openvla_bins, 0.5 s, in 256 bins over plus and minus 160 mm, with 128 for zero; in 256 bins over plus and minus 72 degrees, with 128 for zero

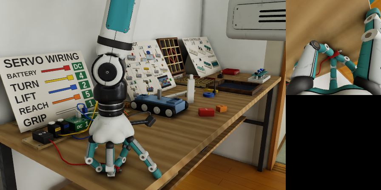R -74 185 634, 0 97 26, -57 21 -79, 11, tips 0 -13 132, 107 -35 134, 8 11 132, -8 11 132, -107 -35 134. Base. Camera 342, 0 -97 -26

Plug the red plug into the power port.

114 83 128 127 128 129 0 128 128 128 125 129 130 128 128 128 128 128 128 130 129 130 128 128 128
